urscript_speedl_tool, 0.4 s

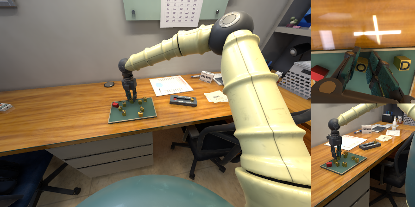R -170 468 587, -1 100 0, 99 0 -15, 25. Camera 511, 0 67 75, 100 0 0

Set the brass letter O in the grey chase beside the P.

speedl(in_tool([-0.002, -0.001, -0.072, 0.00, 0.00, 0.00]), a=5)
rq_move(255)
